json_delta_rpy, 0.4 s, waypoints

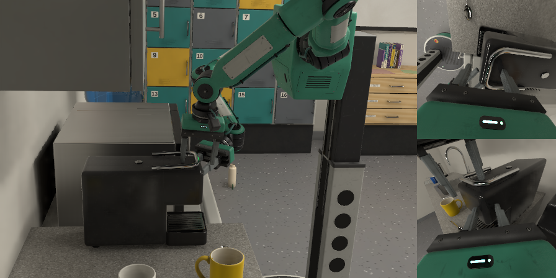R 474 413 183, 61 76 -21, 78 -63 1, 39. L 479 473 236, 9 -14 -99, 100 0 9, 70. Camera 609 1751 712, -12 -94 -31, -99 11 4

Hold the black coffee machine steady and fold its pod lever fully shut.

{"right": {"position": {"x": 3.1, "y": -1.1, "z": -0.4}, "rotation": {"roll": 0.0, "pitch": 0.0, "yaw": -0.5}, "grip": 0.35}, "left": {"position": {"x": 0.4, "y": -0.3, "z": 10.2}, "rotation": {"roll": 1.3, "pitch": -0.4, "yaw": -2.6}}}
